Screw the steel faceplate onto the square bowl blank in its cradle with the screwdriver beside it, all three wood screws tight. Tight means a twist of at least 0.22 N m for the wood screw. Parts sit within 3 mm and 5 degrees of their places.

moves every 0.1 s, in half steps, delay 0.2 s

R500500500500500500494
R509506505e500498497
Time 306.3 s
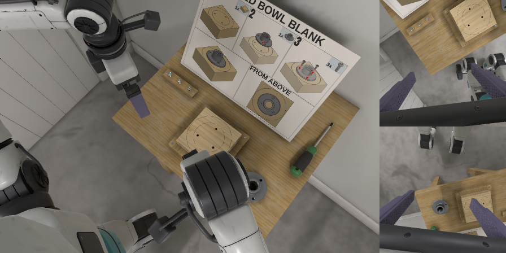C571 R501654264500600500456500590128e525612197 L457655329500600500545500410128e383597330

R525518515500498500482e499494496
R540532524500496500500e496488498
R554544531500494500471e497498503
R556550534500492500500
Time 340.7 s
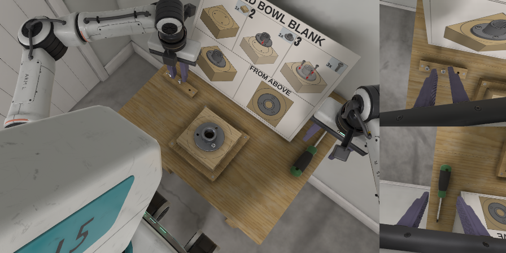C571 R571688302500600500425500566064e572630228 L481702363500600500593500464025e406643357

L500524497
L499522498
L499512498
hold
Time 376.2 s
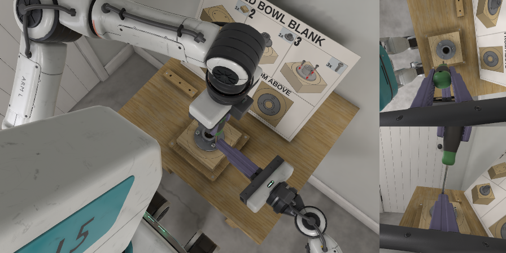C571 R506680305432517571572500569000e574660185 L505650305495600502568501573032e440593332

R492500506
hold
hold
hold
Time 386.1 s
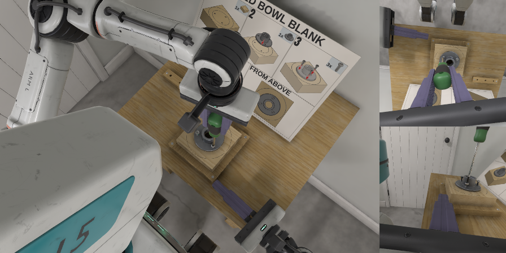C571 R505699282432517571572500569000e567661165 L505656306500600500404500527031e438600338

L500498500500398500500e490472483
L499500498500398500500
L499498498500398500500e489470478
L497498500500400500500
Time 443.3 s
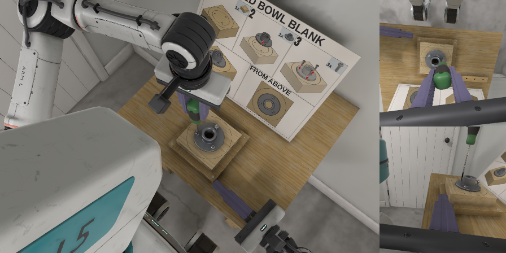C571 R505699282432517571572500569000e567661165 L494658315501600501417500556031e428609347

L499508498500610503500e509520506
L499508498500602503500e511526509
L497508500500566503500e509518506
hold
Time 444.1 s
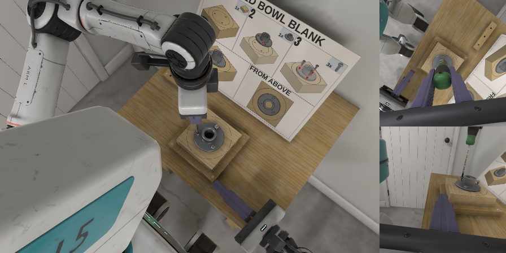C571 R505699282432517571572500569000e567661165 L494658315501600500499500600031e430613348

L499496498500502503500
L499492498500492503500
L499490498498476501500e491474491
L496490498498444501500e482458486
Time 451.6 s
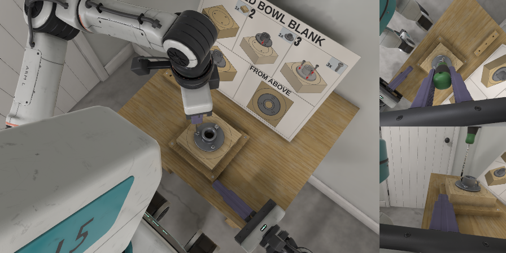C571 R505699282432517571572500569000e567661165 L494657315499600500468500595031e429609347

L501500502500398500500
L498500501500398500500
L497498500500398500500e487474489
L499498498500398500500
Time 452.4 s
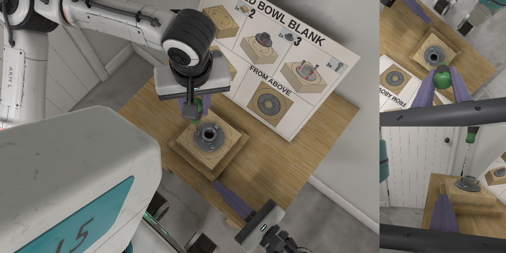C571 R505699282432517571572500569000e567661165 L494657315500600500405500469031e424598342

L500498500500400500500e492472479
L499500498500398500500
L499500498500398500500e493472476
L500500500500398500500
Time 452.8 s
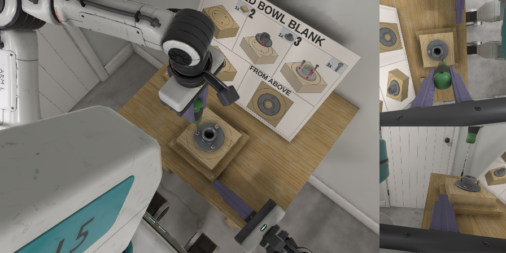C571 R505699282432517571572500569000e567661165 L493657315500600500454500411031e422592338

L500500500500398500500e496470474
L500500500500398500500
L502500499500400500500e498472470
L502500499500400500500e499484481
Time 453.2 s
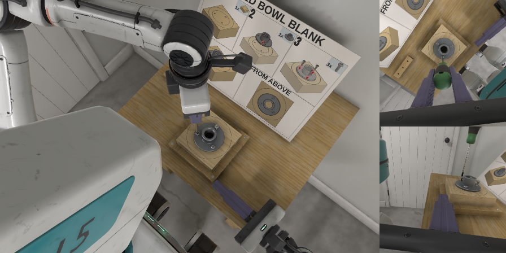C571 R505699282432517571572500569000e567661165 L493657315500600500531500405031e420585332

L502498499500398500500
L502500499500398500500e501496494
L500500497500398500500e502504506
L500500500500406500500e499504506
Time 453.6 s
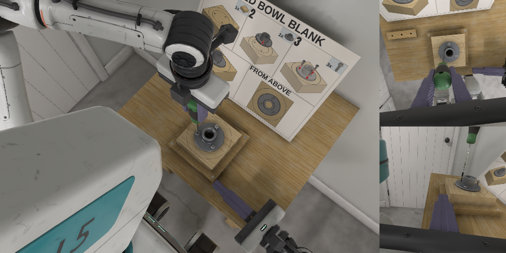C571 R505699282432517571572500569000e567661165 L494657315500600500589500454031e420582328

L500502500500442500500
L500500500500480500500
hold
hold
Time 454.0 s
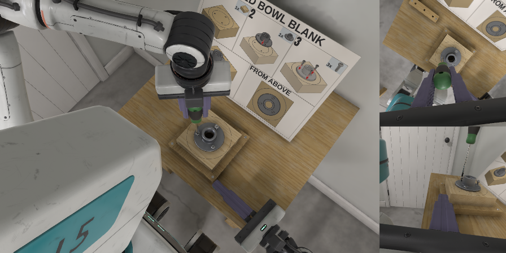C571 R505699282432517571572500569000e567661165 L494657315500600500600500507031e420583329

hold
L498502501
L498506501
L500510500
L500510500
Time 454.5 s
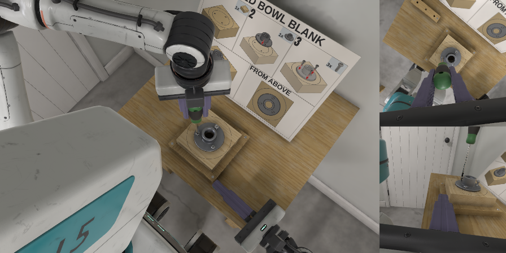C571 R505699282432517571572500569000e567661165 L494658315500600500600500508031e420583329

L499510498500508500500
L499510498498544501500
L499510498498584501500
L497510500498604501500e504534534
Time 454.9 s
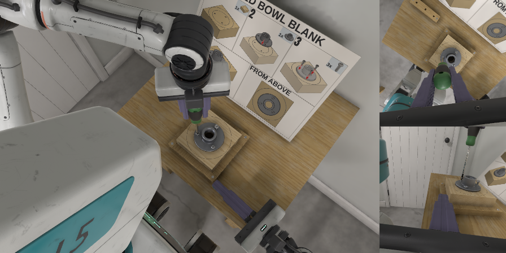C571 R505699282432517571572500569000e567661165 L494658315500600501600500501031e420584330

L497510500498610501500e507532530
L500510500498610501500e508534529
L500510500498610501500e508536529
L499508498498610501500e510534527
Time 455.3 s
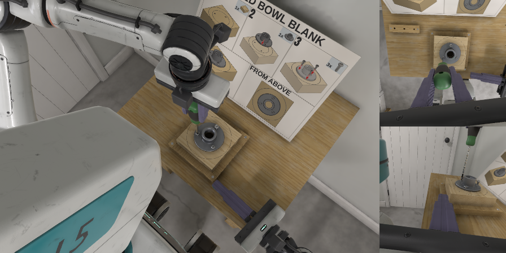C571 R505699282432517571572500569000e567661165 L493658315500600501574501433031e421591336

L499508498498610501500e509534526
L499508498497610502500e509534523
L498508501497610502500e508534521
L497508500497610502500e510534520
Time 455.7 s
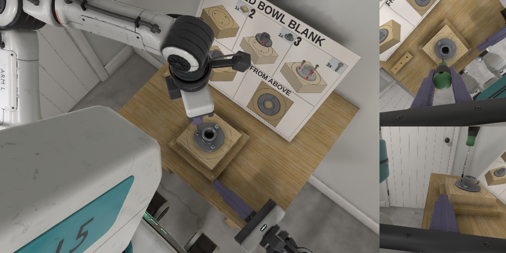C571 R505699282432517571572500569000e567661165 L493658315501600502504501400031e423597341

L497508500498610501500e511532519
L499508498498610501500e512530516
L499508498498610504500e513530515
L499508498498610504500e515532514
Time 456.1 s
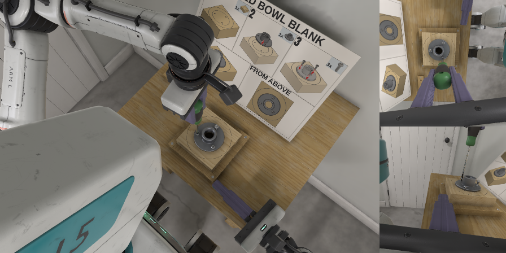C571 R505699282432517571572500569000e567661165 L493659315501600501431502427031e425603345

L498508497500610503500e514530512
L498508497500610503500e513530511
L498510497498612504500e513530511
L497510500498612504500e505516507
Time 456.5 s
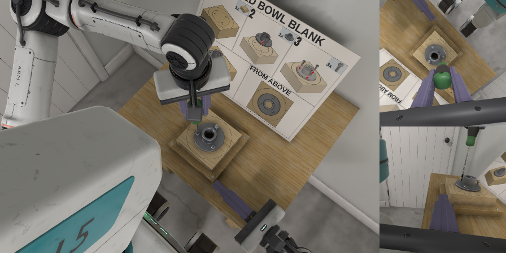C571 R505699282432517571572500569000e567661165 L494659315501600501400501498031e427608347

L497510500498610504500e504508502
L499510498500610503500e507510503
L499510498500610503500e506504501
L499510498500610503500e507508503
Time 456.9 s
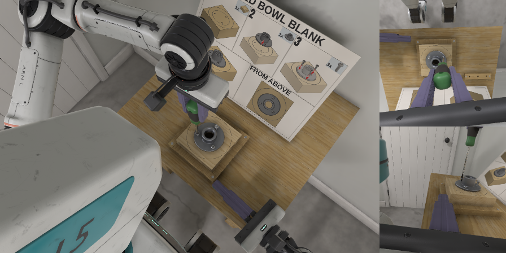C571 R505699282432517571572500569000e567661165 L494659315501600500430501571031e428611348

L499510498500602503500e511518505
L499510498500566503500
hold
hold
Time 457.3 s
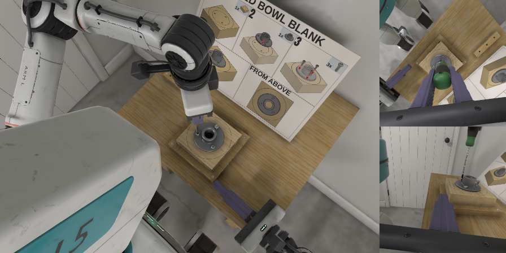C571 R505699282432517571572500569000e567661165 L494659315501600500495500600031e429612348

L497510500500506503500
hold
hold
L497502500
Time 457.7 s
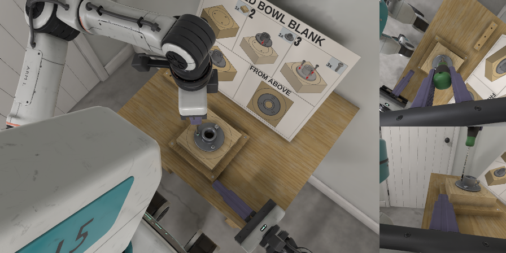C571 R505699282432517571572500569000e567661165 L494659315501600500499500600031e429612348

L497498500500502503500
L497494500500492503500
L497490500500476503500
L497490500500444503500
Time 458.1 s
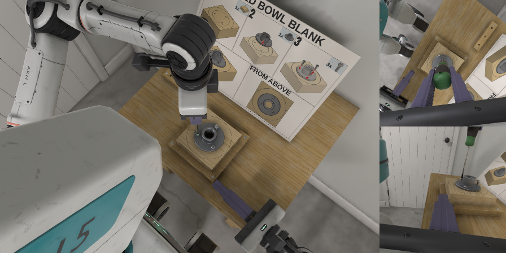C571 R505699282432517571572500569000e567661165 L494659315501600500497500600031e429612348

L500498500500414500500e491476491
L501500502500400500500
L500500500500398500500e486474490
L501500502502398499500
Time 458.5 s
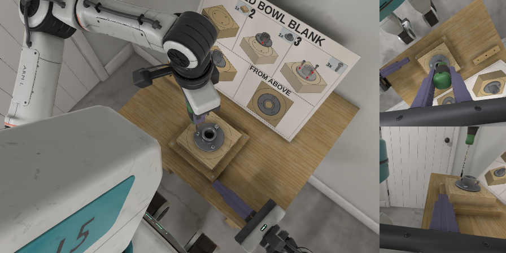C571 R505699282432517571572500569000e567661165 L493658315500600500442500582031e428608347

L498498501502398499500
L498498501500398500500e486474488
L498500501500398500500
L500500500500398500500e490474485
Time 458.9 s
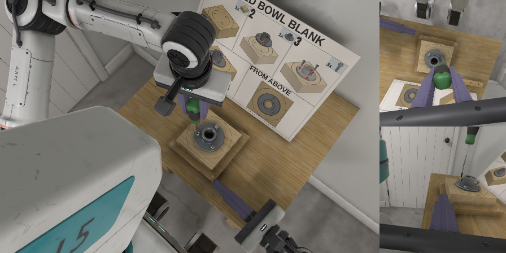C571 R505699282432517571572500569000e567661165 L493658315500600500401500517031e425602344

L499500498500400500500
L499498498500400500500e491472484
L500498500500398500500
L502500499500398500500e490472480
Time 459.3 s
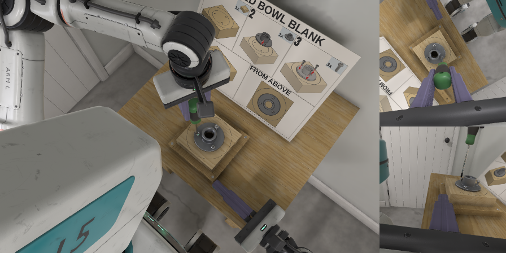C571 R505699282432517571572500569000e567661165 L493658315500600500418500443031e423597341

L500500500500398500500
L499498498500398500500e491472477
L499500498500398500500
L500500500500400500500e493470476
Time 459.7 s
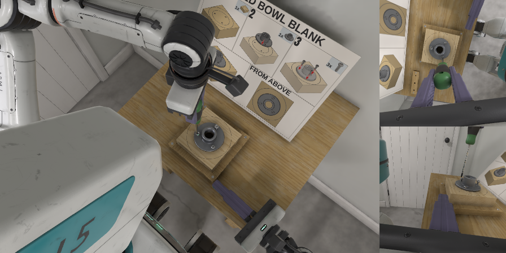C571 R505699282432517571572500569000e567661165 L493658315500600500483500402031e421591336

L501500502500400500500
L500498500500398500500e495470469
L500498500500398500500e495480476
L500498500500398500500e497492490
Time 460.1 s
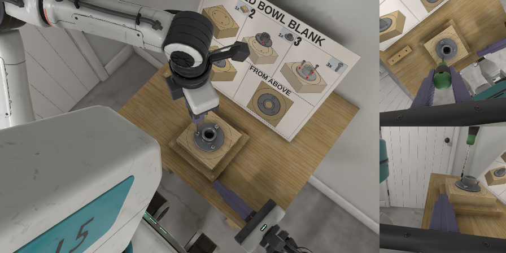C571 R505699282432517571572500569000e567661165 L493658315500600500557500418031e420584330

L500500500500398500500e500498500
L502502499500398500500e501504504
L502502499500406500500
L500502500500442500500
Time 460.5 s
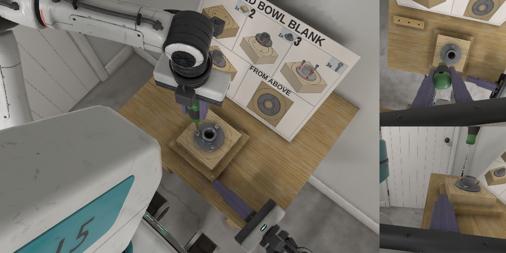C571 R505699282432517571572500569000e567661165 L493658315500600500598500482031e420583329

hold
hold
hold
hold
